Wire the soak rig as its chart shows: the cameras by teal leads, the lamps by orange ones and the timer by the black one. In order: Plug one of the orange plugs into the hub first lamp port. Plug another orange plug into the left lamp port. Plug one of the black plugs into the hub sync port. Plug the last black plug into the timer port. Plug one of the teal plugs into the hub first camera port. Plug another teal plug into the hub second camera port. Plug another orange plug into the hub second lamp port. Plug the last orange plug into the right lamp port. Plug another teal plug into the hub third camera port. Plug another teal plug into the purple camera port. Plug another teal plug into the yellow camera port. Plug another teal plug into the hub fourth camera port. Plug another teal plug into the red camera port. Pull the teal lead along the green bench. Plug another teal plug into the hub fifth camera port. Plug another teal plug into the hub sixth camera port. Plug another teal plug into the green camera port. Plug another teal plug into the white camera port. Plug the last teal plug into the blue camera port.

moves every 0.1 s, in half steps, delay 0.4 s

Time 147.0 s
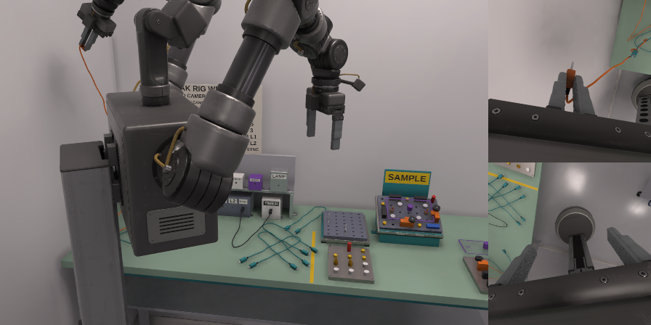C519 R548583525500600500536500407110e519492464 L368534629444579526574561473012e469495595

hold
hold
hold
hold
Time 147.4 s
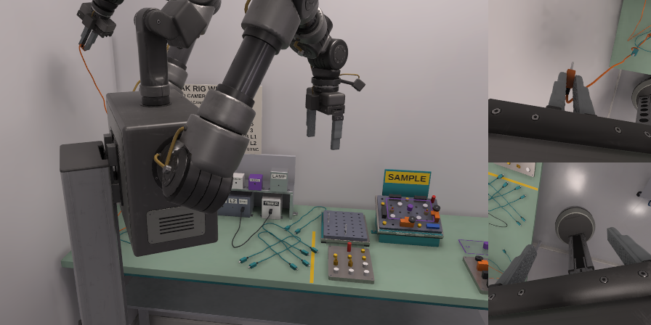C519 R548583525500600500536500407110e519492464 L368534629444579526574561473012e469495595

hold
hold
hold
hold
